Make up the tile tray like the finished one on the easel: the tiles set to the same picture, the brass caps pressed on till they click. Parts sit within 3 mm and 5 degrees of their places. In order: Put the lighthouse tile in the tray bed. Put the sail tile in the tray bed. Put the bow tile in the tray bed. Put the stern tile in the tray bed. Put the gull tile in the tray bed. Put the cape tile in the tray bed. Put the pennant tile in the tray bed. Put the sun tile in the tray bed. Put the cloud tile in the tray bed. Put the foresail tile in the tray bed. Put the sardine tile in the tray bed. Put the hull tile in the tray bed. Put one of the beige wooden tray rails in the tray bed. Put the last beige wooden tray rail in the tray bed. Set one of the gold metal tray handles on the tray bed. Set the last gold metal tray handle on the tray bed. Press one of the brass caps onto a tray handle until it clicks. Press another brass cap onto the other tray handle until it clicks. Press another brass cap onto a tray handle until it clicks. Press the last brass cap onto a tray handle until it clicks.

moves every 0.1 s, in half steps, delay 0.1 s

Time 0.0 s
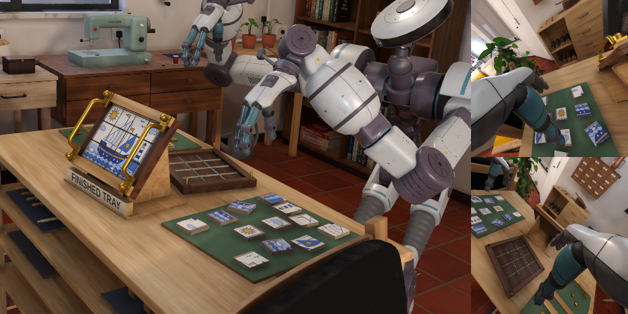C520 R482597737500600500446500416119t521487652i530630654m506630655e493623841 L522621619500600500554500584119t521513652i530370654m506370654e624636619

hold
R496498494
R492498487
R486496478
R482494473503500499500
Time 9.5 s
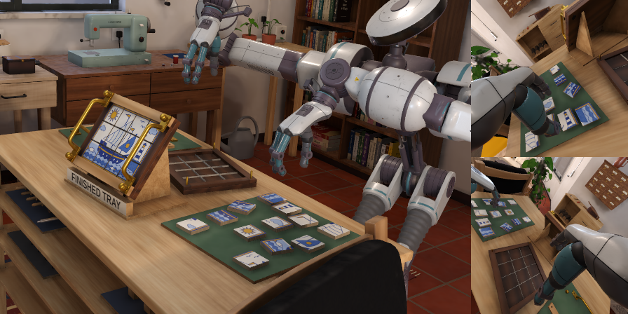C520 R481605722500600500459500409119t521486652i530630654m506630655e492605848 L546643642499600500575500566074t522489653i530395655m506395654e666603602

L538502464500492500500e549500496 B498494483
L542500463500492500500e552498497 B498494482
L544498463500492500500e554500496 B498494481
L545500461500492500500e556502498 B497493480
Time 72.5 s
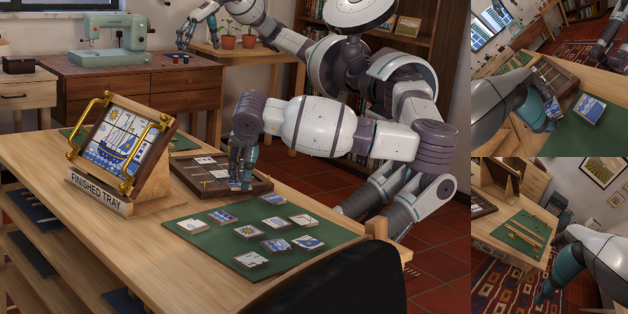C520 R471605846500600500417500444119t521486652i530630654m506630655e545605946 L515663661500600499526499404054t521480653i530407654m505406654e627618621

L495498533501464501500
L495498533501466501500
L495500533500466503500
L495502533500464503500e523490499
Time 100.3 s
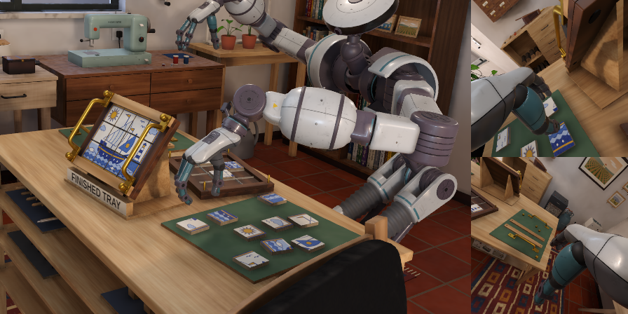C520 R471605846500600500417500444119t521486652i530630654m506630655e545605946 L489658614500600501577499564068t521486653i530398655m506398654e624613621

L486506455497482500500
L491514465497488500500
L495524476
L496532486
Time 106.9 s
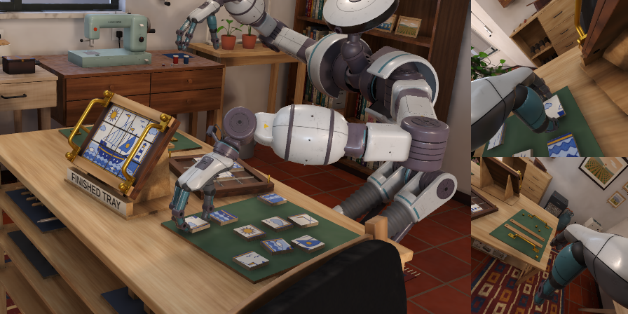C520 R471605846500600500417500444119t521486652i530630654m506630655e545604946 L487670605500600500570500571054t522480653i530406655m506406655e621617622

hold
hold
hold
Lt499494499
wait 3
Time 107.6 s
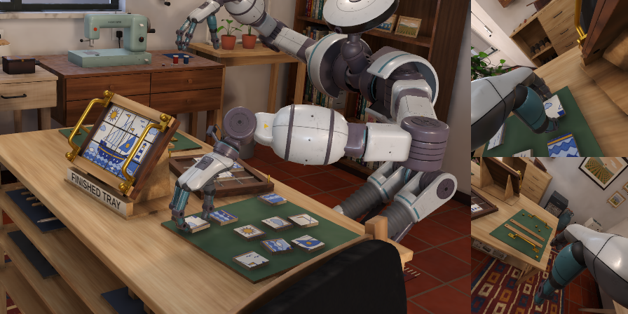C520 R471605846500600500417500444119t521486652i530630654m506630655e545604946 L487670605500600500570500571054t521480653i530406655m506406655e621617622

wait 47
L500496500
L500492500
L500488500
L500486500
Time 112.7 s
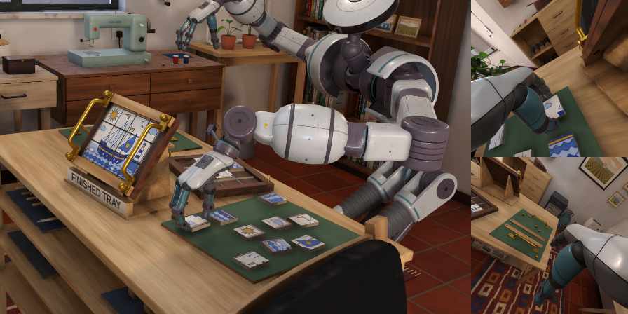C520 R471605846500600500417500444119t521486652i530630654m506630655e545604946 L487669605500600500570500571054t521480653i530406655m506406655e621617622

L500482503
L502478504
L505480510
L508486515500502500500
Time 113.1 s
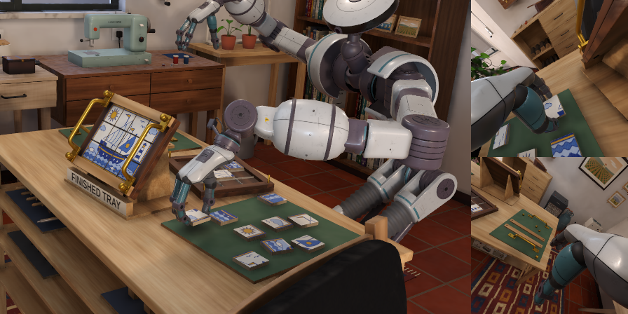C520 R471605846500600500417500444119t521486652i530630654m506630655e545604946 L487665606500600500570500571054t521480653i530406655m506406655e622615622

L512492522
L517496529500502500500
L520500537500504500500
L525502544501506499500
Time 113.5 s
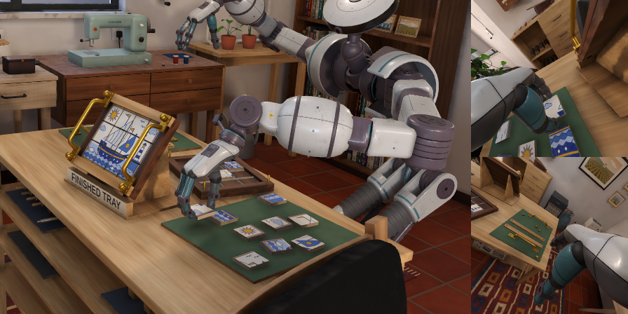C520 R471605846500600500417500444119t521486652i530630654m506630655e545604946 L490664612500600499572501570054t521480653i530406655m506406655e625615621

L529500548501508499500e527492497
L532498554500508500500
L534496561500510500500
L536498565501510499500
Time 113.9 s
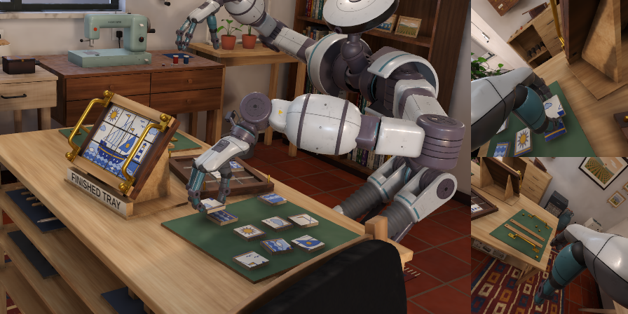C520 R471605846500600500417500444119t521486652i530630654m506630655e545604946 L497664624500600499576501565054t521480653i530406655m506406655e632615621

L537500566501510499500
L537500566500510500500
L536500568500510500500
L533500568501510499500
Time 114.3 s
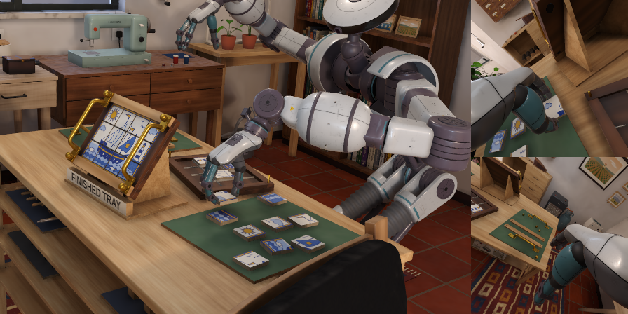C520 R471605846500600500417500444119t521486652i530630654m506630655e545604946 L504664636499600498580502560054t521480653i530406655m506406655e637615621

L529502566501510499500e511492499
L523502564501510499500
L519498560501510499500
L516496557501508499500
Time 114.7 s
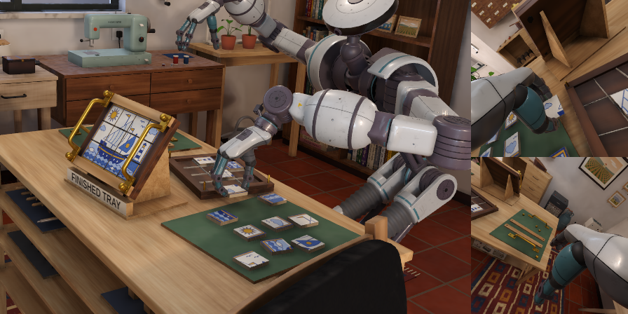C520 R471605846500600500417500444119t521486652i530630654m506630655e545605946 L510664652499600499585501553054t521480653i530406655m506406655e640614621

L510498555500506500500
L501500552500506500500
L494502551500508500500
L490504550500508497500
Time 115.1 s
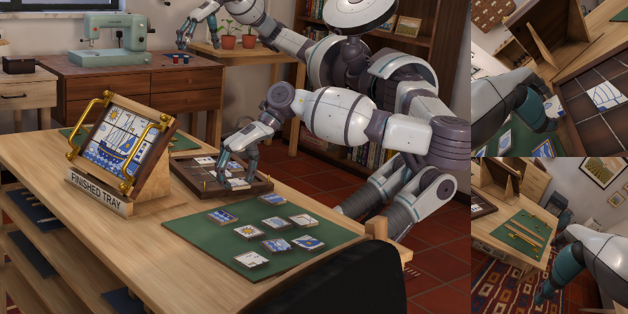C520 R471605846500600500417500444119t521486652i530630654m506630655e545605946 L511664663499600498587502549054t521480653i530406655m506406655e636615621

L490504547501506499500
L488502543500506500500e468496503
L489500539500504500500
L490498534
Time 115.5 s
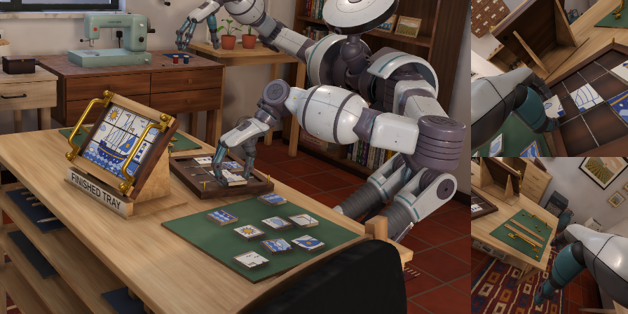C520 R471605846500600500417500444119t521486652i530630654m506630655e545604946 L509664673499600498589501545054t521480653i530406655m506406655e629615621

L494502527
L494502519500502500500
L498506511
L499508504
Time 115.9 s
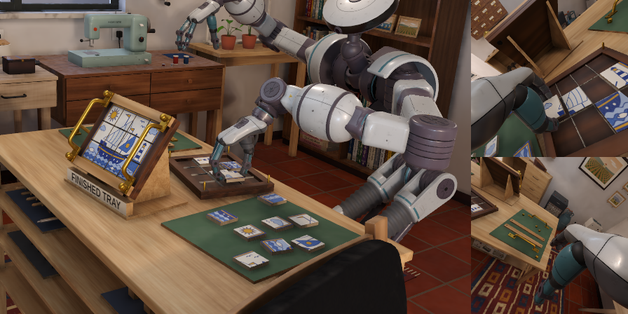C520 R471605846500600500417500444119t521486652i530630654m506630655e545604946 L508665677500600498590501544054t521480653i530406655m506406655e626615621

L501508501
L500506500
hold
L500500500
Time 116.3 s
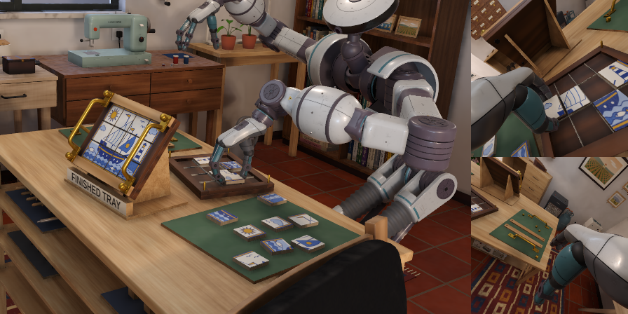C520 R471605846500600500417500444119t521486652i530630654m506630655e545604946 L508666677500600498590501544054t521480653i530406655m506406655e626616621

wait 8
L499500501
hold
L499502499
L499504499
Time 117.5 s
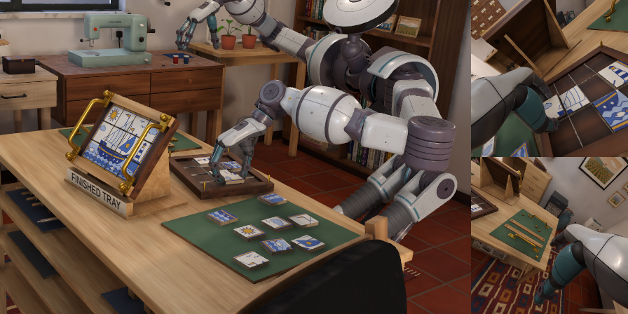C520 R471605846500600500417500444119t521486652i530630654m506630655e545604946 L508666678500600498590501544054t521480653i530406655m506406655e625616621

L500506500
L500508500
L500508500
L500506500
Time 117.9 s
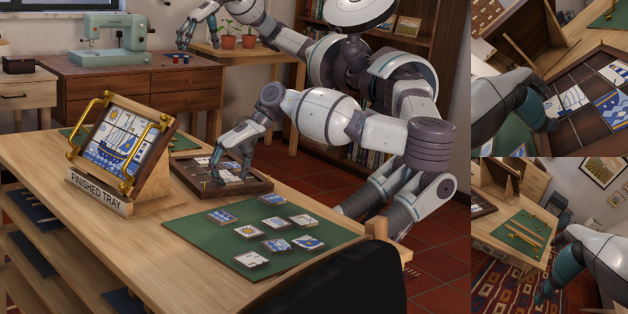C520 R471605846500600500417500444119t521486652i530630654m506630655e545604946 L507668677500600498590501544054t521480653i530406655m506406655e625617621

L500506500
hold
L500504500
hold
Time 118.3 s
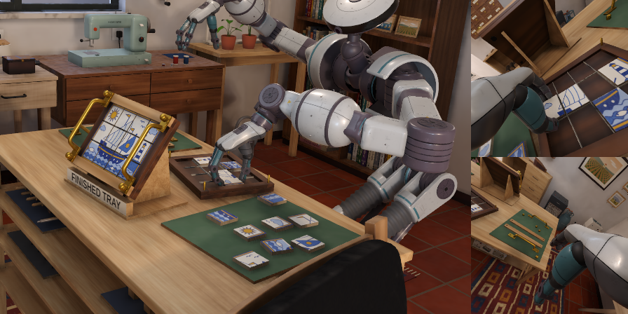C520 R471605846500600500417500444119t521486652i530630654m506630655e545604946 L507669677500600498590501544054t521480653i530406655m506406655e625617621

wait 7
Lt500497500i500502500
Lt500499500i500501500m500501500
Lt500501500i500499500m500499500
hold
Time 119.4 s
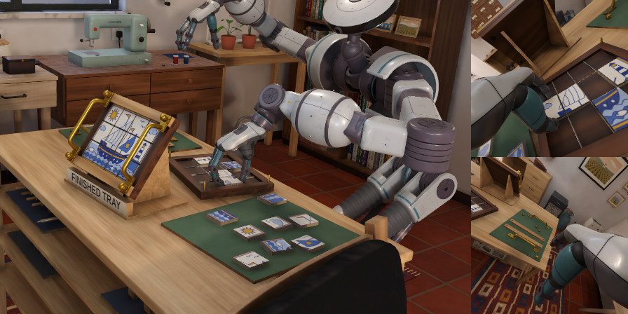C520 R471605846500600500417500444119t521486652i530630654m506630655e545604946 L507669677500600498590501544055t521481653i530406655m506406655e625617621

Lt500501500i500498500m500498500
Lt500501500m500498500
Lt500505500i500495500m500495500
Lt500506500i500493500m500493500
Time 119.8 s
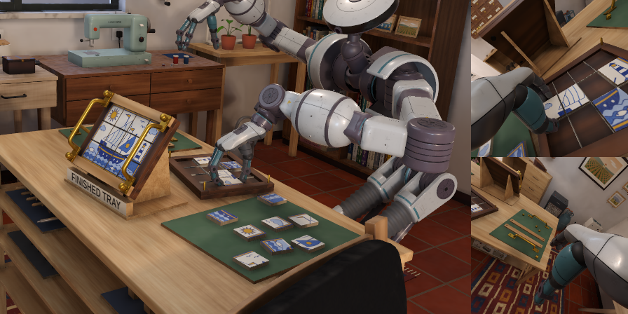C520 R471605846500600500417500444119t521486652i530630654m506630655e545604946 L507669677500600498590501544058t521482653i530404655m505404655e625617621

Lt500504500
Lt500501500
hold
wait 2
L500496500
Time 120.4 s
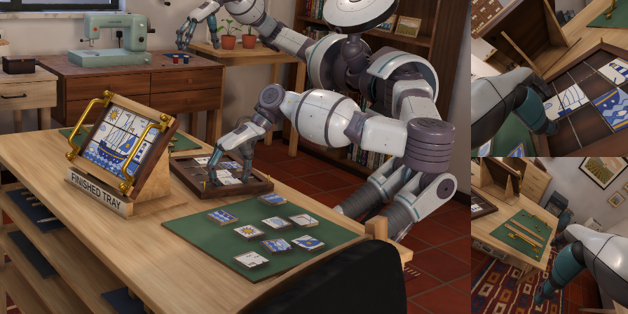C520 R471605846500600500417500444119t521486652i530630654m506630655e545604946 L507669678500600498590501544069t521487653i530398655m505397655e625617621

L500490500
L500484500
L500476500
L500468500e499482499
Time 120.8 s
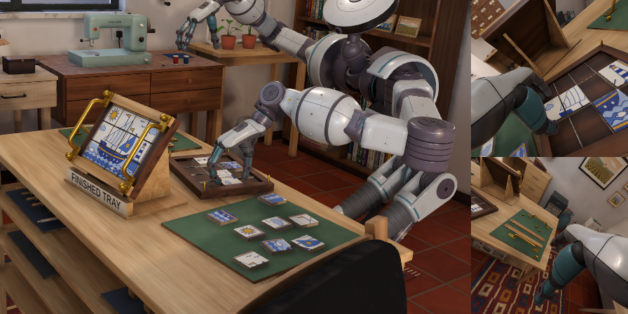C520 R471605846500600500417500444119t521486652i530630654m506630655e545604946 L507666677500600498590501545069t521487653i530398655m505397655e625616621

L501466496
L502470486
L503476473500498500500
L505486459
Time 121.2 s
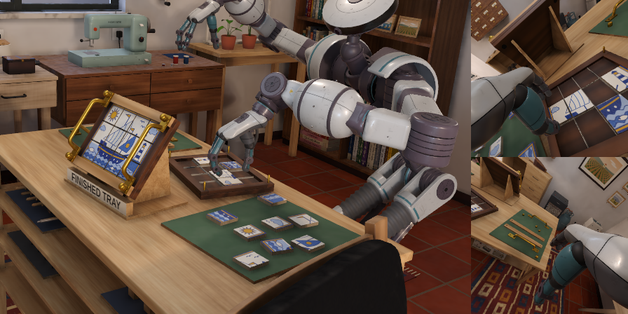C520 R471605846500600500417500444119t521486652i530630654m506630655e545605946 L508660676499600498589501545069t521487653i530398655m505397655e626614621

L506494449500498500500
L508500437500496500500
L509500427500494500500
L511500416500494500500e550494499
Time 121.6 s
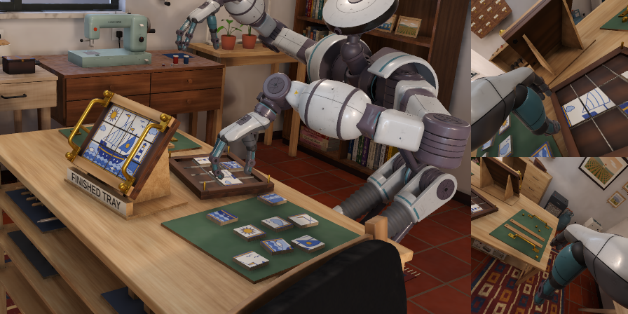C520 R471605846500600500417500444119t521486652i530630654m506630655e545605946 L509659662500600498588501547069t521487653i530398655m505397655e635614621

L511498407500494500500e548492500
L513498404500492500500e548496500
L513500404500492500500e545498500
L514500407500492500500
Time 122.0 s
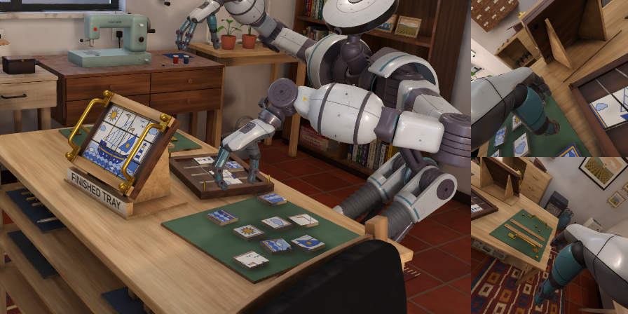C520 R471605846500600500417500444119t521486652i530630654m506630655e545605946 L512659644500600499586501551069t521487653i530398655m505397655e643613621

L512500409500492500500
L509502409500492500500
L509504406500492500500
L509502403499492501500
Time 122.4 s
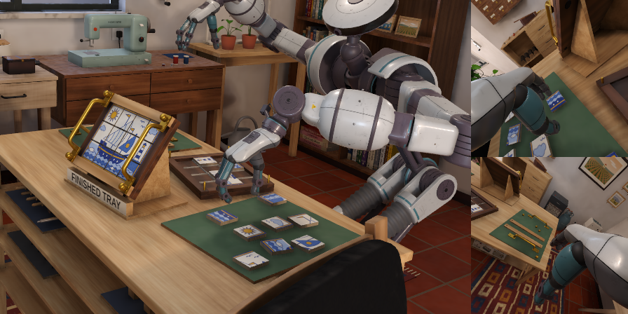C520 R471605846500600500417500444119t521486652i530630654m506630655e545605946 L515659622501600500582500557069t521487653i530398655m505397655e651613621

L511498402499492501500e517494502
L515498403500492500500
L513500404500492500500
L513504404499492501500
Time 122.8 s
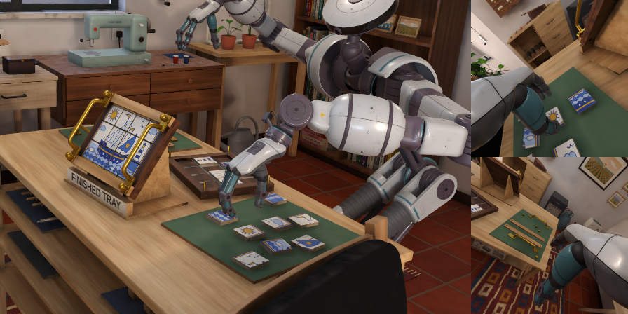C520 R471605846500600500417500444119t521486652i530630654m506630655e545605946 L517659601501600500579499561069t521487653i530398655m505397655e653613622

L512500406499492501500
L512500409500494500500
L511500416499494501500
L509498424499494501500
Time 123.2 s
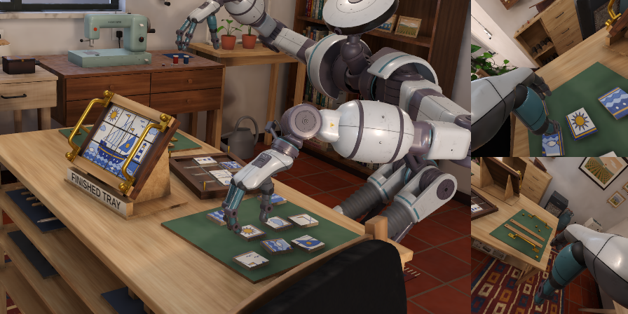C520 R471605846500600500417500444119t521486652i530630654m506630655e545605946 L520659583500600501576499564069t521487653i530398655m505397655e653613622

L509500436e493494499
L507502447497496500500
L503508457
L503522470
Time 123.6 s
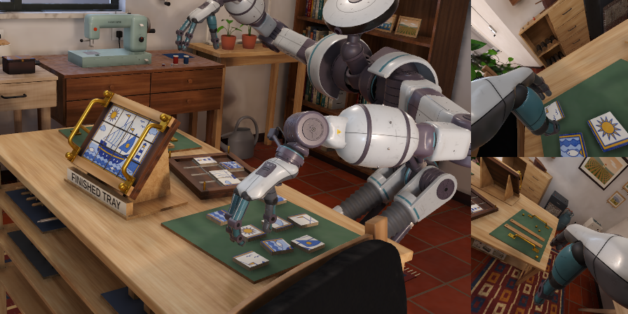C520 R471605846500600500417500444119t521486652i530630654m506630655e545605946 L521660569500600500574500567069t521487653i530398655m505397655e650613621

L502530480500500500500
L501532490
L501530496
L501528499
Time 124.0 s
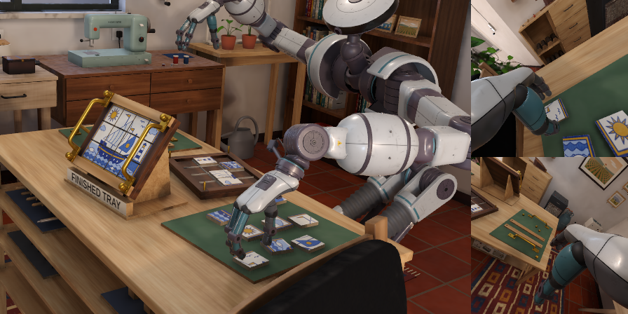C520 R471605846500600500417500444119t521486652i530630654m506630655e545605946 L522666566500600500574500567069t521487653i530398655m505397655e650614621

L500522500
L500520500
L500516500
L499512501
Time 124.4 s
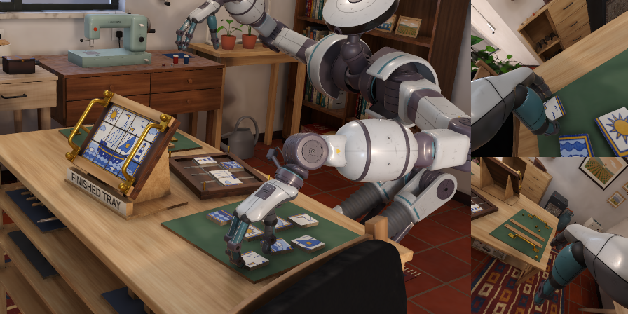C520 R471605846500600500417500444119t521486652i530630654m506630655e545605946 L522671566500600500574500567069t521487653i530398655m505397655e650615621

L499508501
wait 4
Lm501500500
hold
hold
Lt501498500i500501500m500501500
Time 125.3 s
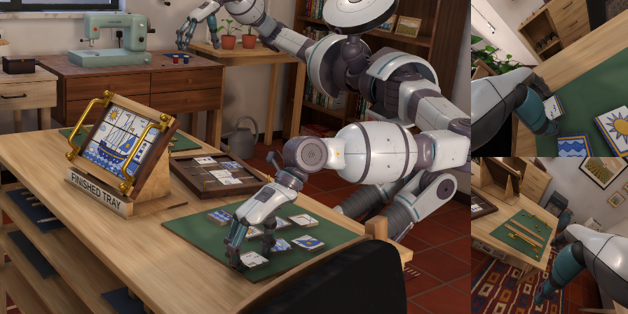C520 R471605846500600500417500444119t521486652i530630654m506630655e545605946 L522672566500600500574500567069t521487653i530398655m506397655e650615621

Lt501495500i500504500m500505500
L500502500t500492500i500508500m500508500
Lt500490500i500510500m500511500
Lt500496500i500505500m500505500
Lt500502500i500506500m500500499
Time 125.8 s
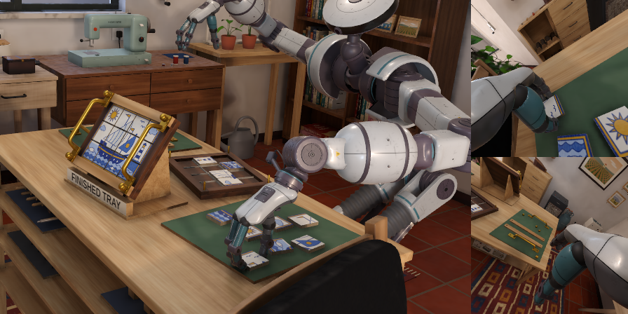C520 R471605846500600500417500444119t521486652i530630654m506630655e545605946 L521672566500600500574500567056t521481653i530405655m506405655e650615621

Lt500498500i500502499m500502499
Lt500494499i500504499m500503499
Li500503499
hold
Lt500494500i500504500
hold
L499502499
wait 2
L500502500
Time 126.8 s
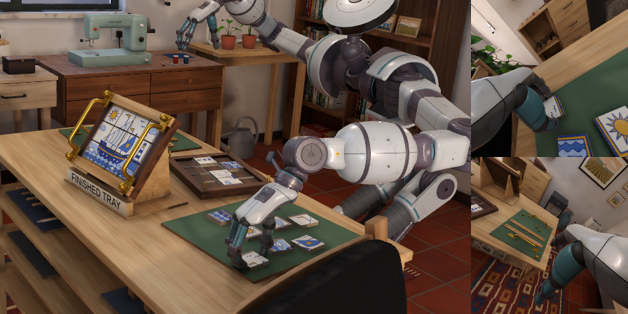C520 R471605846500600500417500444119t521486652i530630654m506630655e545605946 L522672566500600500574500567054t521480653i530406655m506406654e650616621

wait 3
L500500500
hold
L499498499
hold
L500496500
hold
L500494500
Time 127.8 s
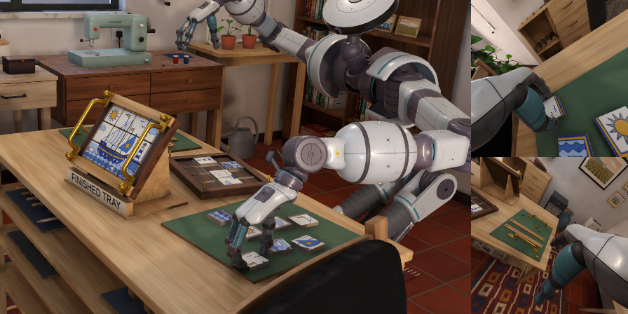C520 R471605846500600500417500444119t521486652i530630654m506630655e545605946 L521671566500600500574500567054t521480653i530406655m506406654e650615621

hold
L500496500
hold
L500498500
hold
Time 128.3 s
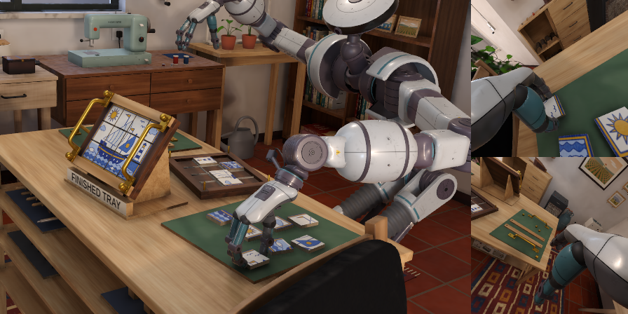C520 R471605846500600500417500444119t521486652i530630654m506630655e545605946 L522670566500600500574500567054t521480653i530406655m506406654e650615621

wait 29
L500496500
L500492500
L500488500
L499484501
L499480504
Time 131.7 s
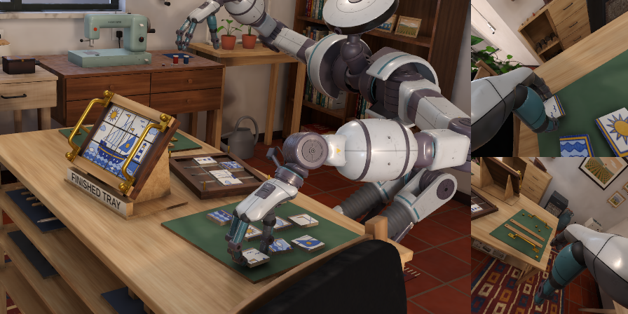C520 R471605846500600500417500444119t521486652i530630654m506630655e545605946 L521669566500600500574500567054t521480653i530406655m506406654e650615621

L499478507
L501482514
L500486521500498500500
L500492530500496500500
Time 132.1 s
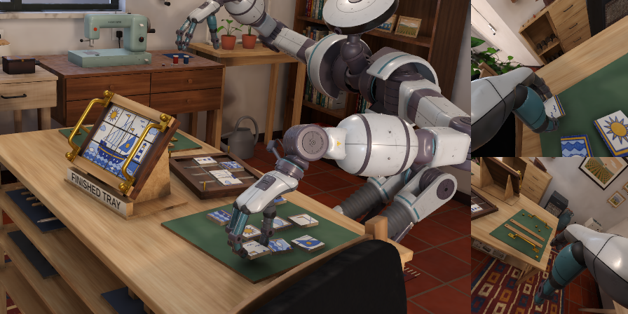C520 R471605846500600500417500444119t521486652i530630654m506630655e545605946 L521665568500600500574500567054t521480653i530406655m506406654e651614621

L501496538500492500500
L501500547500490500500e510492501
L500500551501488499500
L497500560501484499500
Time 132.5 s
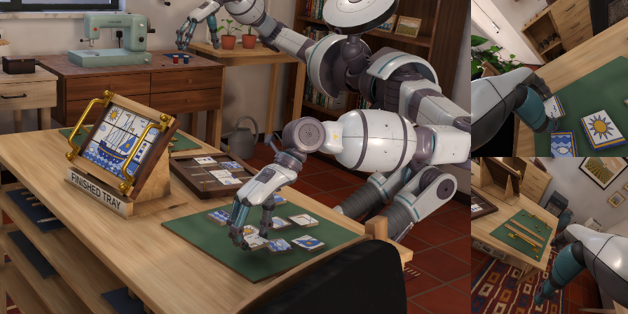C520 R471605846500600500417500444119t521486652i530630654m506630655e545604946 L521664576500600500571501571054t521480653i530406655m506406654e653614622

L496502567500482500500
L497500572500480500500t500495499i500504499m500504500
L498500577501478499500i500504499m500504500
L497500578501478499500t500500501i500500501m500501500
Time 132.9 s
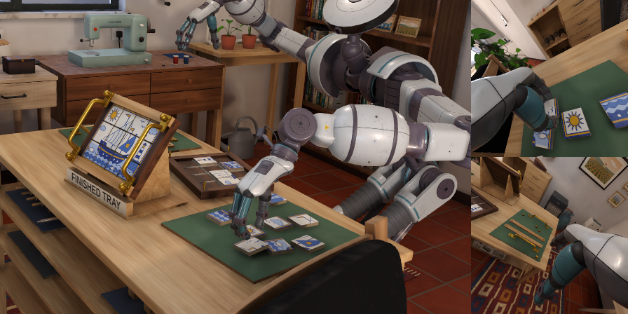C520 R471605846500600500417500444119t521486652i530630654m506630655e545604946 L521664589499600500561501580045t521474653i530410654m506408654e653614622

L494502578500480497500t500499500i500500501
L496502580500478497500t500502501i500498501e470498497
L496502582501478499500t500501500i500499500e467492497
L496502582501478499500
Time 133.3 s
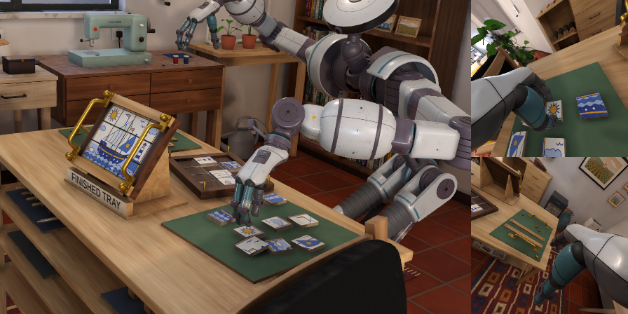C520 R471605846500600500417500444119t521486652i530630654m506630655e545604946 L520664606500600499547501588042t521473653i530411655m506410654e649614621

L496502580500480497500
L497502581500480497500
L497500581501478499500
L496500582503478497500e441500500
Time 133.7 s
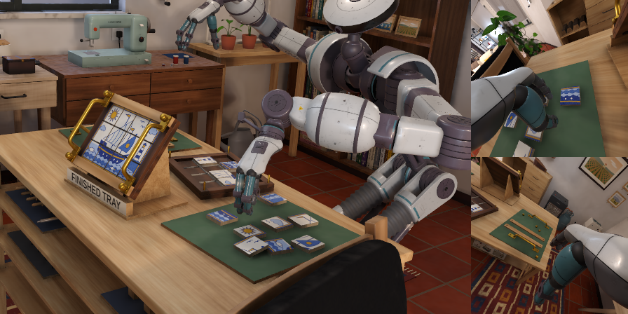C520 R471605846500600501417500444119t521486652i530630654m506630655e545604946 L520664626499600499530501595044t521474653i530410655m506410654e638615621

L493500580503478497500e434498502
L488500578500478497500e427502504
L483502579500478497500e421504507
L479502578501480496500e414504511
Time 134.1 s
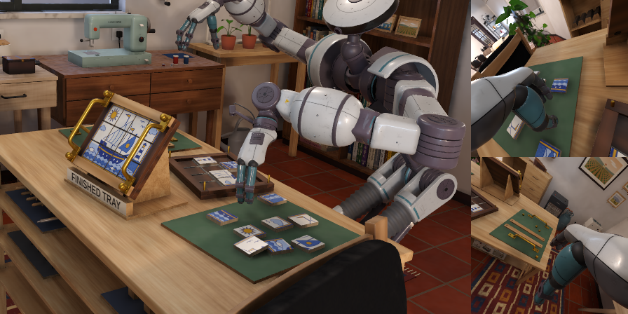C520 R471605846500600501417500444119t521486652i530630654m506630655e545604946 L518664643499600499514501599044t521474653i530410655m506410654e624615621

L474500576503480497500e412492514
L470500575501478499500e408478519
L466500574500478497500e403458523
L463500571500478497500e404442529
